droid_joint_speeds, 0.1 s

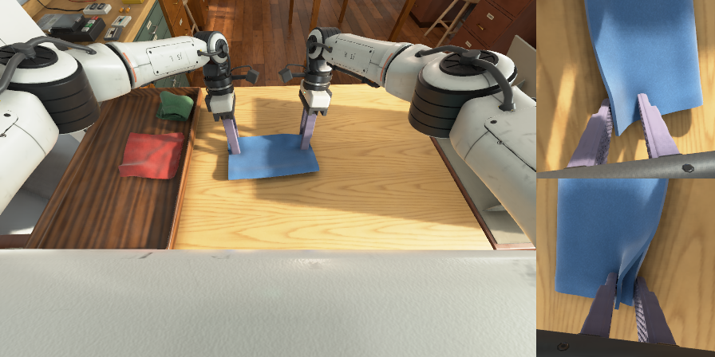R joints 83 2 -108 29 -66 89 -69, 550 -108 19, -30 6 -95, 95 8 -29, 22. L joints 84 9 -106 44 -68 85 -53, 535 99 20, -28 -11 -95, -95 -7 29, 32. Torso joints 358. Base. Head 0 60. Camera 136 0 510, 50 0 -87, 0 -100 0

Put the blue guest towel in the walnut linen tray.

[-0.03, -0.06, 0.00, -0.16, 0.01, 0.07, -0.09, 0.85, 0.01, 0.04, 0.00, 0.07, -0.01, -0.01, 0.02, 0.82, 0.000, 0.000, 0.000, 0.00, 0.00, 0.00]
